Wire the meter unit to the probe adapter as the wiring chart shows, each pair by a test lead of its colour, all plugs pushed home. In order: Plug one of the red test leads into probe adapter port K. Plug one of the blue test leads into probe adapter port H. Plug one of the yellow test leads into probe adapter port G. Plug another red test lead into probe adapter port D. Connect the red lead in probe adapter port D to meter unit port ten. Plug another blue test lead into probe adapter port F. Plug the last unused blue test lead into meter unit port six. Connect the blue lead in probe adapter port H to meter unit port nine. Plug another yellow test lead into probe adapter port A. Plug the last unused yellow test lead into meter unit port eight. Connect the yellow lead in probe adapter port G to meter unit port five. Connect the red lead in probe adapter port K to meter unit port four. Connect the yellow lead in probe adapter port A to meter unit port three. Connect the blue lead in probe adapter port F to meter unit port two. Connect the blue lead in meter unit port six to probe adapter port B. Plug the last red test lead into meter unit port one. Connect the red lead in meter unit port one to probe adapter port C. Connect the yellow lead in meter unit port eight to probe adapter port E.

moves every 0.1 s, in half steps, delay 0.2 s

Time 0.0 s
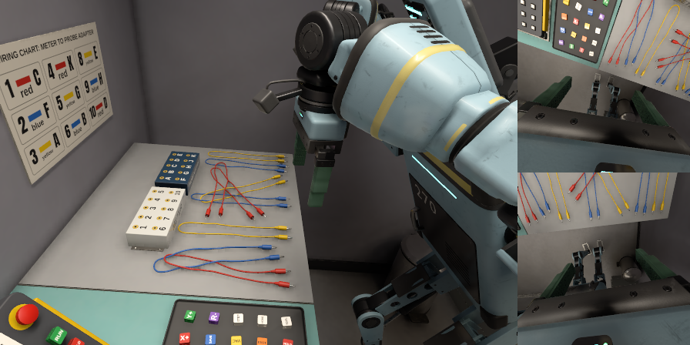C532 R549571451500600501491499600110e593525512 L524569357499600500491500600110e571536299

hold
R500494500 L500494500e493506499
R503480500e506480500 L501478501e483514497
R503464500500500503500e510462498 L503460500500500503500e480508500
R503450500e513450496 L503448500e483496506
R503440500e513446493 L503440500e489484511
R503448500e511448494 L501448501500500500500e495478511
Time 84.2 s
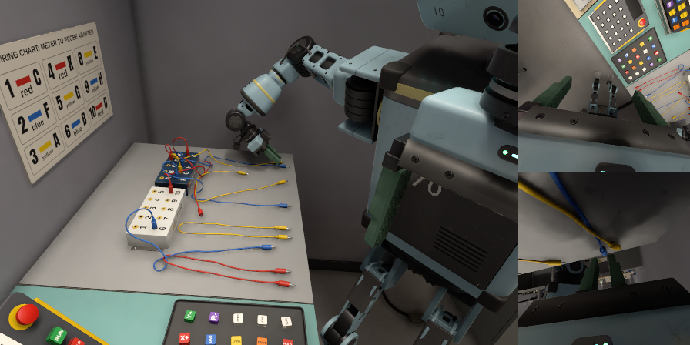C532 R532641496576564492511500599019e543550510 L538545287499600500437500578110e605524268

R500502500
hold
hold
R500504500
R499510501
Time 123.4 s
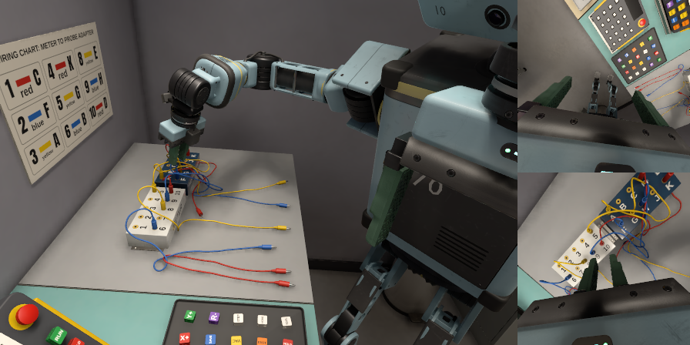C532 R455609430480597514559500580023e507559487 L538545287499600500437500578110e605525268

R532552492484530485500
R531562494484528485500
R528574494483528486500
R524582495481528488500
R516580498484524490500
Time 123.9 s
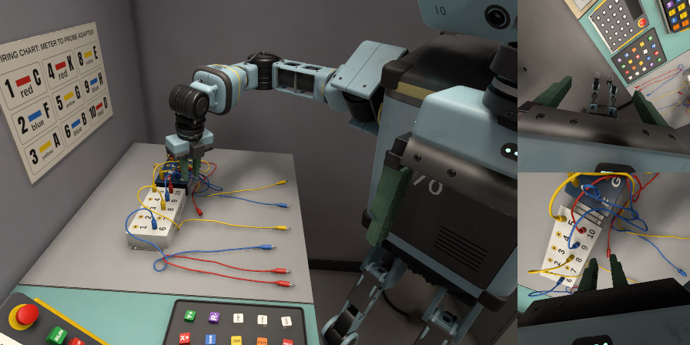C532 R463622428498600504579500561023e509559489 L538545287499600500437500578110e605525268

R507566498487518493500
R503538500
hold
hold
R499498499500500500500
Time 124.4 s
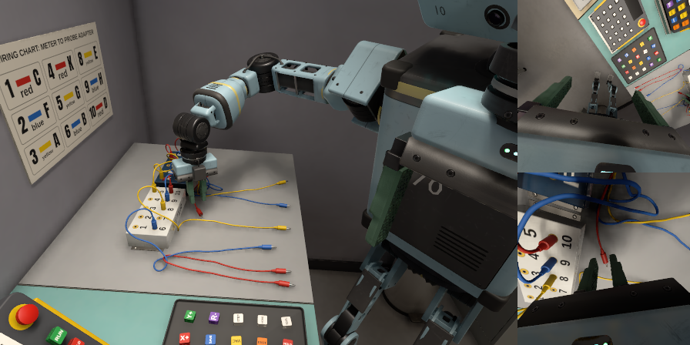C532 R466638428504600493588500548023e510560490 L538545287499600500437500578110e605525268

R499500499
R500502497
R504512493500498500500
R505524486500496500500
R505532486500496500500
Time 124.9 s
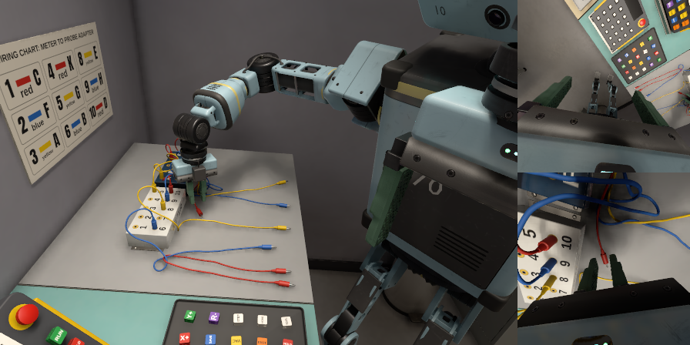C532 R466639427504600493588500548023e509561489 L538545287499600500437500578110e605525268

R504532487500496500500
R503526494
R503520497
R500510500
hold
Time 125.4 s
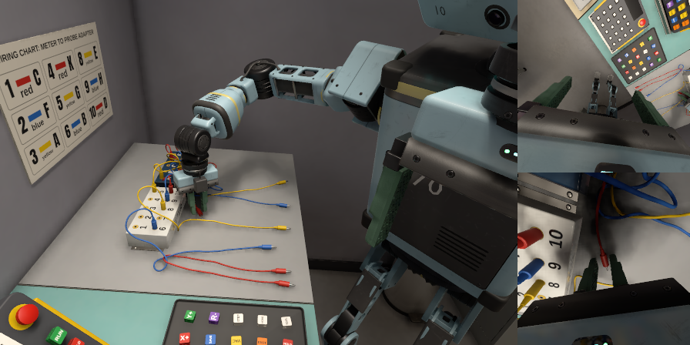C532 R468646424505600493586500550023e508565487 L538545287499600500437500578110e605525268

hold
R500500500500500500478
hold
hold
hold
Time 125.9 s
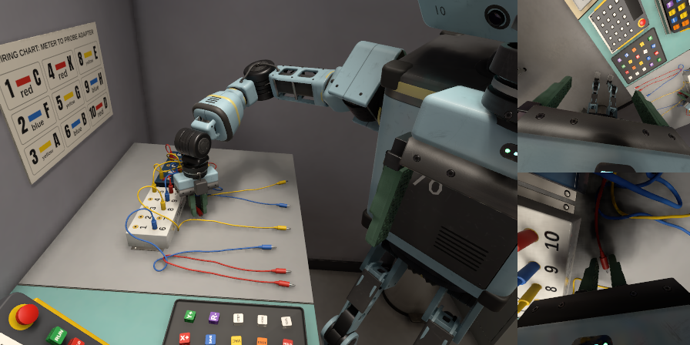C532 R468647424504600493586500550012e508565487 L538545287499600500437500578110e605525268

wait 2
R510496498500510500500
R520492500500520500500
R531490499500528500500
R537492499500534500500
R538496498500538500500
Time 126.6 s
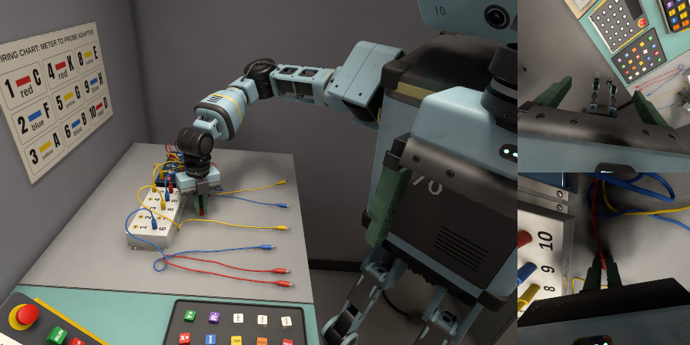C532 R471645424504600492592500539011e509562489 L538545287499600500437500578110e605525268

R538500498500536500500
R535506498500532500500
R531508499500530500500
R523508500500522500500
R516506498500516500511
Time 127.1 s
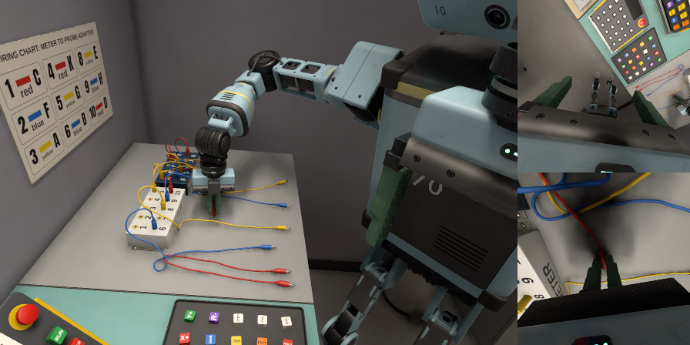C532 R480646424501600492599500511011e511558492 L538545287499600500437500578110e605525268

R507504498
hold
hold
R500498500497500500500
R501488501492500500500
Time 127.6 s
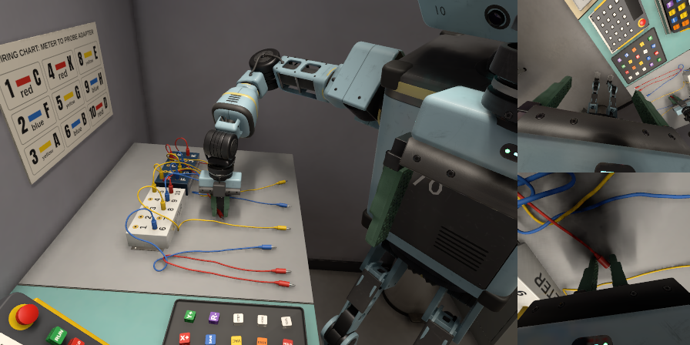C532 R483647424500600491600500501022e512558492 L538545287499600500437500578110e605525268

R501478504483500500500
R500474508475500500500
R500474511469500498500
R500478511466498498500
R499484513465500499500
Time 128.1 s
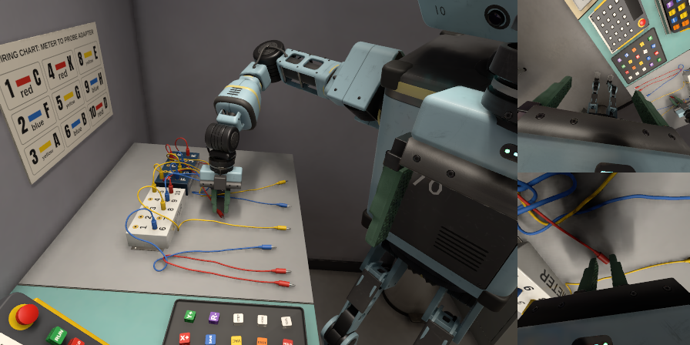C532 R483642425500597477600500501022e517548496 L538545287499600500437500578110e605525268

R499488513465500499500
R497488514466500501500
R499490516466500501500
R500492517465500499500
R500494517463500501500
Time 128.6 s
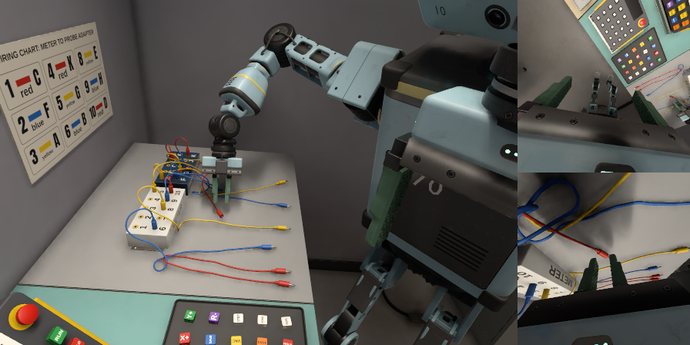C532 R483638429501586448600500501022e524541500 L538545287499600500437500578110e605525268

R500494514463500501500e527532521
R499496513469500501500e524536518
R500496511473498502500e520536514
R502498510480498500500e519530512
R500498506484500499500e516524510
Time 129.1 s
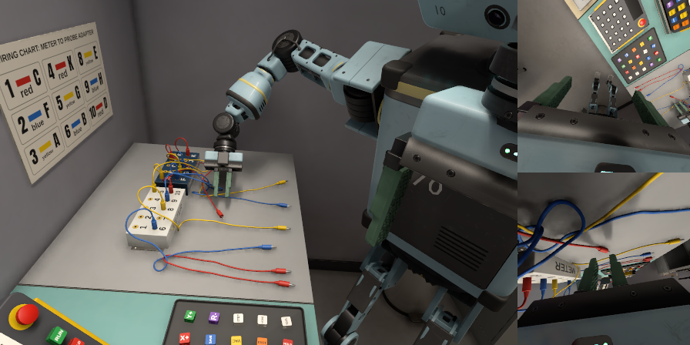C532 R483637433500564423600500501022e531549505 L538545287499600500437500578110e604525268

R500500503
hold
hold
hold
R500502492501488501500
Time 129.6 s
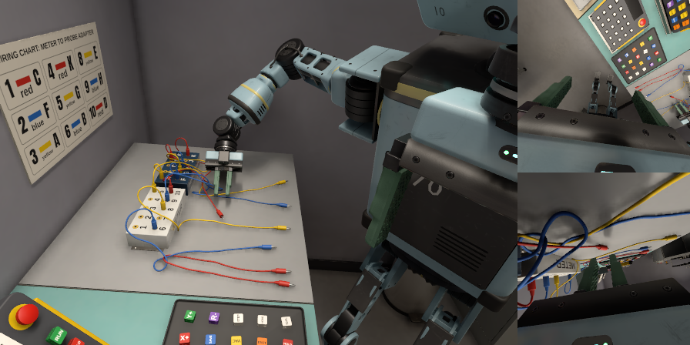C532 R483637434501559419600500501022e533552506 L538545287499600500437500578110e605525268

R498504484504474501500e470516485
R497506480506468500500e461518479
R497504480506468500500e459516477
R500506480504468501500
R500508480504468501500
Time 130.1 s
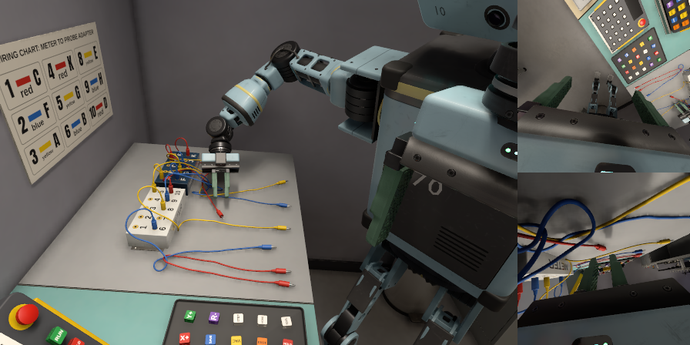C532 R483637431515561422598500519022e525555502 L538545287499600500437500578110e605525268

R501512479507468501500
R500514477506470503500
R501524482504474501500
R501530484501480501500
R501528490
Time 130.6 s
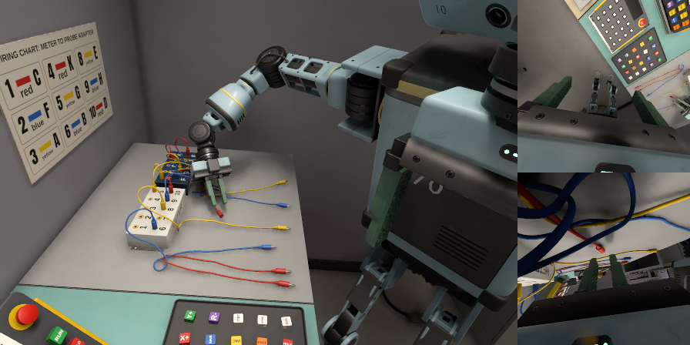C532 R482640425535565432589500546022e514558494 L538545287499600500437500578110e605524269

R501520496
R501510501
hold
hold
hold
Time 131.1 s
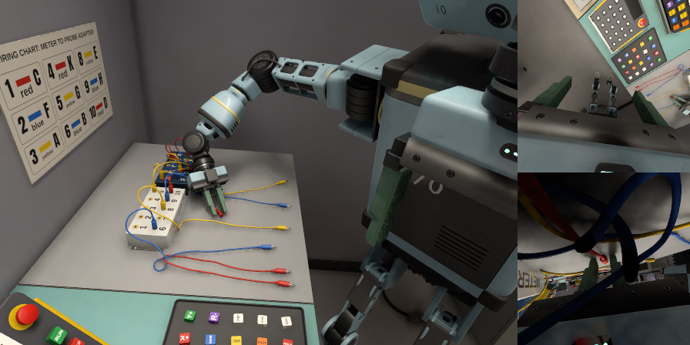C532 R483645424539565435586501552022e511560491 L538545287499600500437500578110e605524269

R499504501501500499478
hold
R500504500501500501500
hold
hold
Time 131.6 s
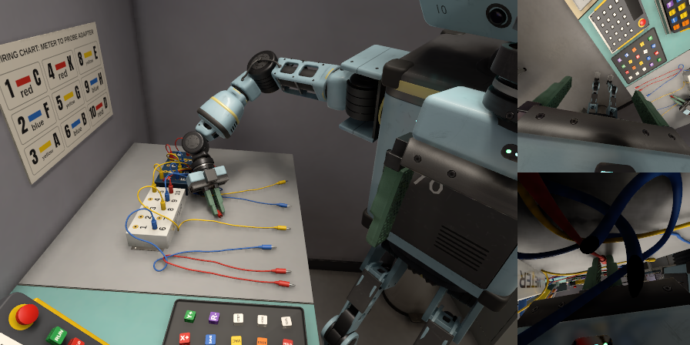C532 R482645424539565435586500552011e511560491 L538545287499600500437500578110e605524269

hold
R501480501507496504500
R500456503516490510500
R494434500523488514500
R490426499526486517500
R482426499527484518500
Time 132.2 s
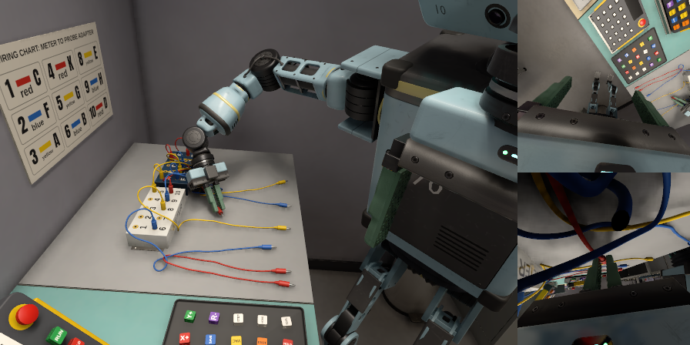C532 R482637424538574444583500556011e514557494 L538545287499600500437500578110e605524269

R476434502527484521500
R472442500526484522500
R467446499524484521500
R463452498524484521500
R459460499524484524500
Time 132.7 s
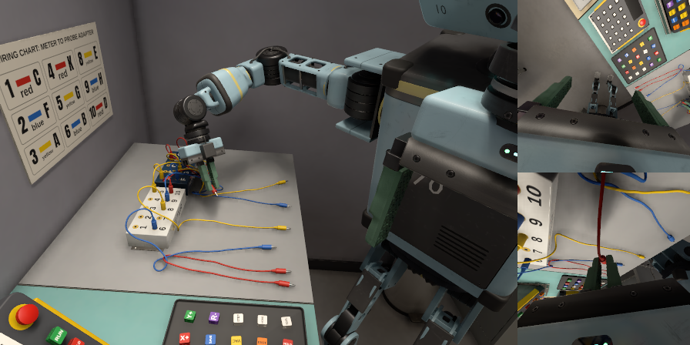C532 R476621424529590467574501567011e514555494 L538545287499600500437500578110e605524269

R456466499524484524500
R452468501523486525500
R449474501522486527500
R448478499520484525500
R448480499520484525500
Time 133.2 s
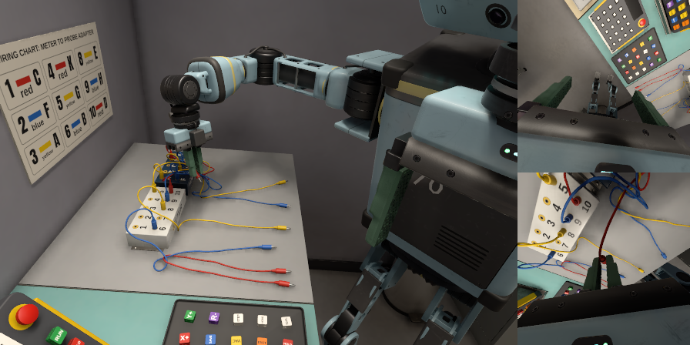C532 R463611424509599492563500577011e508555488 L538545287499600500437500578110e605524269

R448484499520484528500
R446488501519484529500
R446492501517486528500
R448500499516486529500
R448508499517484531500
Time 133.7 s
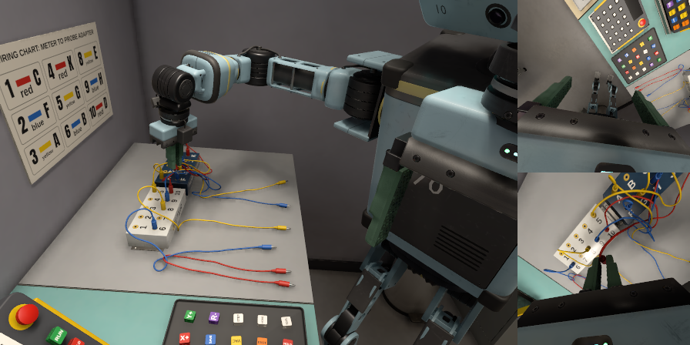C532 R450607424486599508552500585011e502554482 L538545287499600500437500578110e605524269

R452516501517484531500
R456524502515484531500
R463538501512484531500
R473552499512484531500
R483564500510488527500
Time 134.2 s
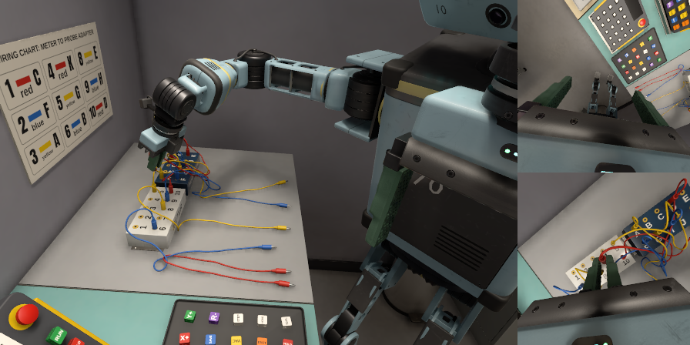C532 R436612424455588519538500592011e501556480 L538545287499600500437500578110e605524269

R492568500507490521500
R497558500505492515500
R500542500502496510500
R500522500501498504500
hold
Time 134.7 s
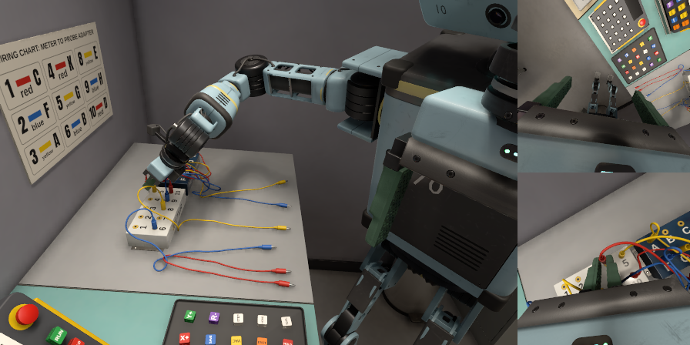C532 R434626424440577519530500595011e501561479 L538545287499600500437500578110e605524269

hold
hold
R503502500
R504504501
R504508501
R501512501
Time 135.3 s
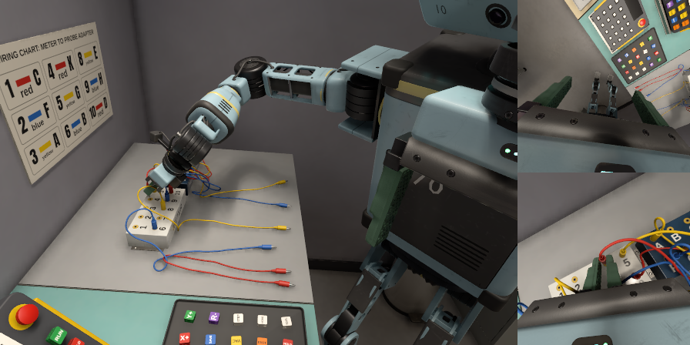C532 R434629424439577519530500595011e501561479 L538545287499600500437500578110e605524269

R500518500500494500500
R500524500499488501500
R503532500500478500500
R504538501501474499500
R504532501500482497500
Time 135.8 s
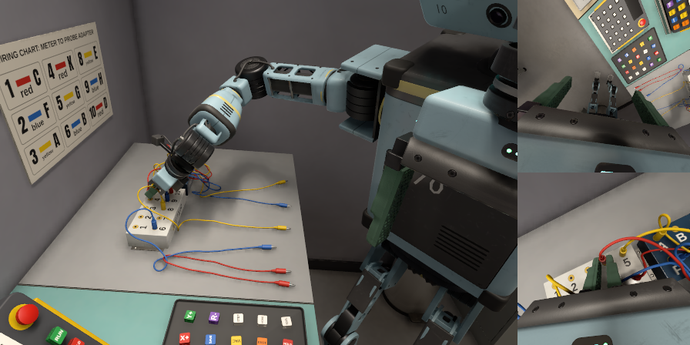C532 R434632424436576514521500598011e502562480 L538545287499600500437499578110e605524269

hold
R504522501500498494500
hold
R504520501
R503512500
R500504500500500494510
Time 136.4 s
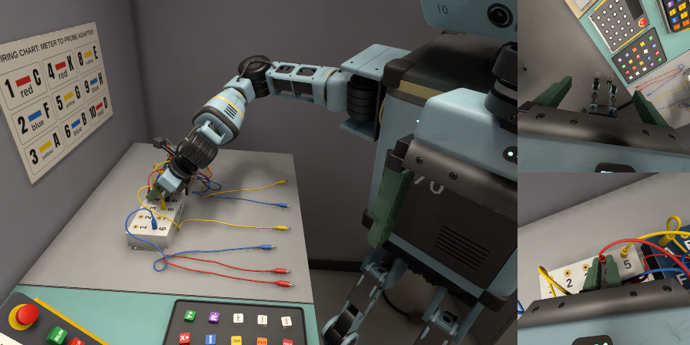C532 R434633424434575508513500599011e503561482 L538545287499600500437499578110e605525268

R500504500500500494506
R500502500
hold
R501498501499500499505
R508476500498498493500
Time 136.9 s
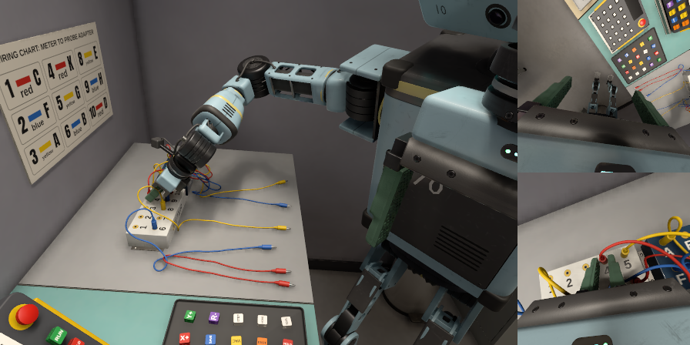C532 R434633424436577508513500599017e503561482 L538545287499600500437500578110e605524268

R518448501498496487500
R534424505497494477500
R550416509497492469500
R557424513498488465500
R561438517498488462500
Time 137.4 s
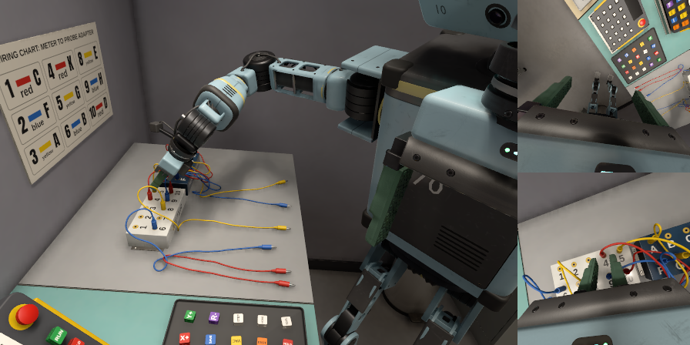C532 R441619425449586504509500600022e508557488 L538545287499600500437500578110e605524269

R564454526498490462500
R567466529498490462500
R568478533501488462500e523500519
R571486536501488462500e520504519
R574496538502490460500e523506519
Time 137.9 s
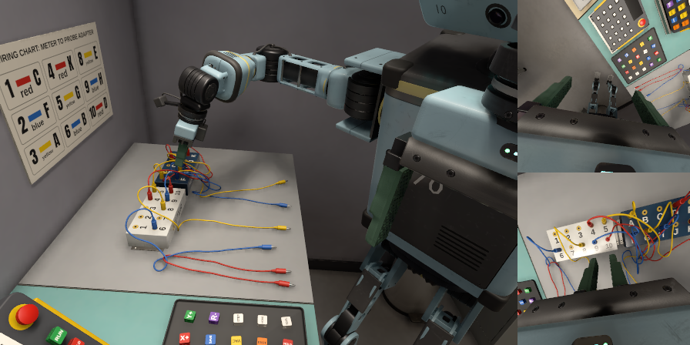C532 R458607432480598499498500600022e515554495 L538545287499600500437499578110e605525268

R576498540502490463500e523500519
R578510543504490462500e523504519
R579514545504490462500
R583522547505490460500
R583524547506490462500
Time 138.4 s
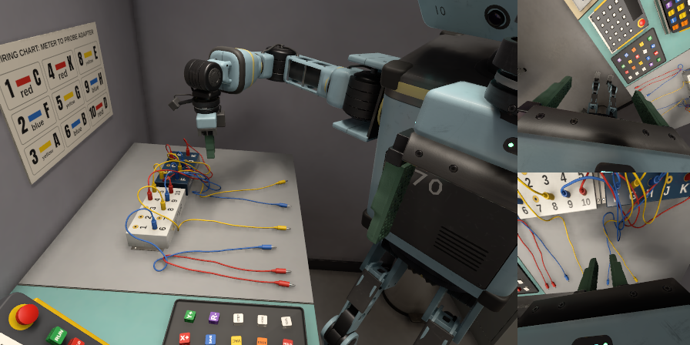C532 R479608443514599501489501599022e522555500 L538545287499600500437500578110e605524269

R583528547508490463500
R584532548508490463500
R584536548506490465500
R581540545508488463500e517498511
R577546541508490463500e506502503
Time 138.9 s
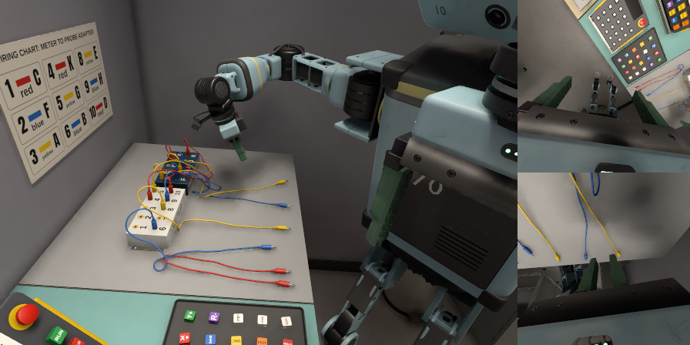C532 R502616455546588510479500598022e529554505 L538545287499600500437500578110e605525268

R569554538509490464500e493500496
R561564534511490463500e471502484
R547564526511490466500e457508475
R533564518511492472500
R516554510507492479500
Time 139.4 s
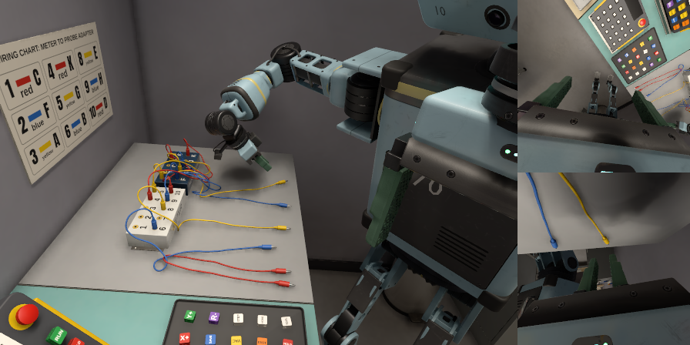C532 R519631465571567522470500595022e525555502 L538545287499600500437500578110e605524268

R506530503503496489500
hold
R500502500
hold
R501500501500498500500
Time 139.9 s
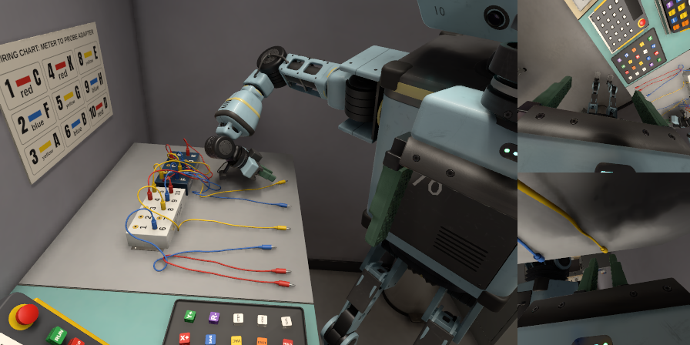C532 R522638466576559526467500594022e518557498 L538545287499600500437500578110e605525268

R523506508500488500500
R544514518500478500500
R544524518500480500500
R531530514500488500500
R514526505500494500500
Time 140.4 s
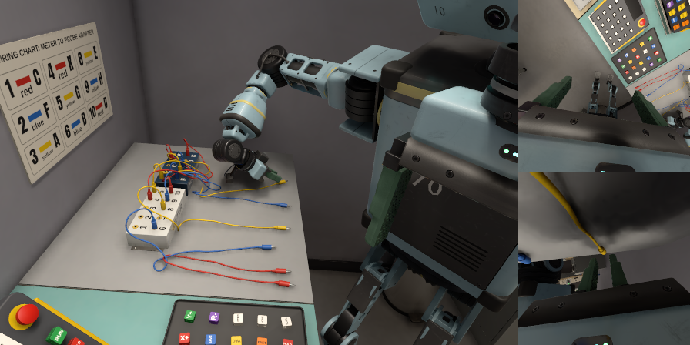C532 R529641469573559535456500590022e519557498 L538545287499600500437500578110e605525268

R504520501
hold
hold
hold
hold
R500504500500500503478
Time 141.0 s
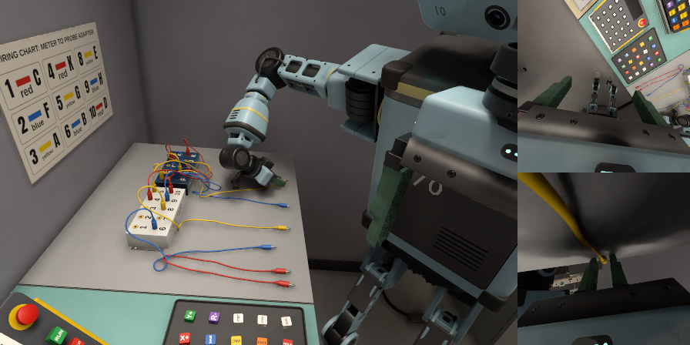C532 R531645470572558537454500589022e517558497 L538545287499600500437500578110e605525268

hold
hold
hold
hold
hold
hold
